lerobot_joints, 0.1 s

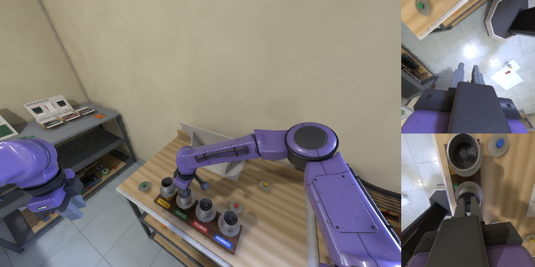R joints 115 17 58 97 -51 -67 33, 491 -7 161, 8 12 -99, 81 -59 -1, 14. L joints 154 72 43 125 -31 -114 1, 391 298 303, 0 0 -100, -99 -14 0, 21. Torso joints 760. Base. Camera 137 -15 712, 80 -14 -58, -18 -98 0
{"right_j1.pos": 114.6, "right_j2.pos": 17.0, "right_j3.pos": 58.0, "right_j4.pos": 97.1, "right_j5.pos": -51.0, "right_j6.pos": -66.9, "right_j7.pos": 33.3, "right_grip.pos": 15, "left_j1.pos": 153.6, "left_j2.pos": 72.3, "left_j3.pos": 43.0, "left_j4.pos": 124.6, "left_j5.pos": -30.9, "left_j6.pos": -114.0, "left_j7.pos": 1.4, "left_grip.pos": 23, "t1.pos": 759.8, "forward.pos": 0.0, "left.pos": 0.0, "turn_left.pos": 0.0}

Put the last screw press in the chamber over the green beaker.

{"right_j1.pos": 113.9, "right_j2.pos": 16.7, "right_j3.pos": 57.4, "right_j4.pos": 97.0, "right_j5.pos": -52.1, "right_j6.pos": -65.8, "right_j7.pos": 33.3, "right_grip.pos": 0, "left_j1.pos": 153.6, "left_j2.pos": 72.3, "left_j3.pos": 43.0, "left_j4.pos": 124.6, "left_j5.pos": -30.8, "left_j6.pos": -114.0, "left_j7.pos": 1.4, "left_grip.pos": 23, "t1.pos": 759.8, "forward.pos": 0.0, "left.pos": 0.0, "turn_left.pos": 0.0}
